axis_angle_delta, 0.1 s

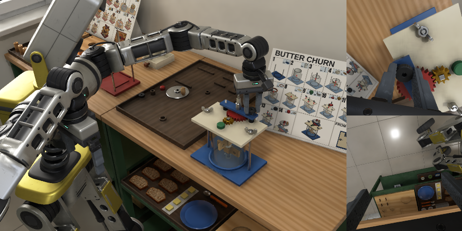R 249 -198 331, 0 0 -100, -91 41 0, 110. L 559 265 217, 0 0 -100, -90 -43 0, 24. Base. Camera 756 -806 970, -33 75 -58, 93 35 -7

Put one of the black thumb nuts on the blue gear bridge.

right position: 0.0 0.0 0.0
left position: 0.0 0.0 -0.2; gripper: 1.8
base: 0.0 0.0 0.0
